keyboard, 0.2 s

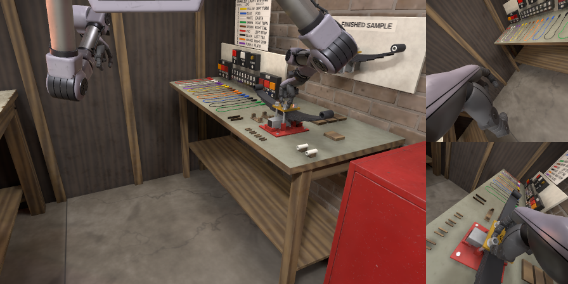R 312 366 1187, -2 100 -2, -37 1 93, 3, tips 14 34 123, 22 60 125, 5 43 67, -11 40 59, -27 37 54. L -450 210 1208, 0 100 0, 0 0 -100, 38, tips 15 -10 115, 24 -82 117, 5 -43 74, -11 -40 66, -27 -38 59. Base. Camera 1353, 0 41 91, 100 1 0

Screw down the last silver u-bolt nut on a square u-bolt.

R> f1 s1 e22 x3 middle 0 0 -2 ring 0 0 -2 little 0 1 0 L> x1
